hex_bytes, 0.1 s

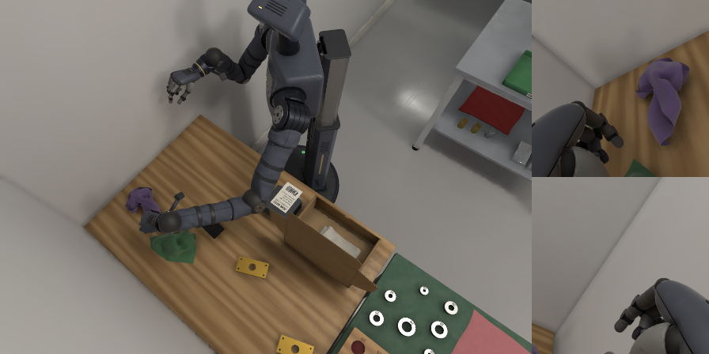R -395 1064 861, -52 70 -49, -57 -71 -42, 13, tips 15 27 124, 15 66 125, 7 44 74, -10 41 66, -21 39 59. L -470 1268 435, -7 100 3, 94 7 -34, 29, tips 15 -17 124, 15 -76 125, 7 -44 74, -10 -41 66, -21 -39 59. Base. Camera 1386, -4 89 44, 100 5 0

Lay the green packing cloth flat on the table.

800800800800800800DDE8008008008008008008008008008008008008008008007D781A81D800800800B4E800800800800800800800800800800800800800800800800800800
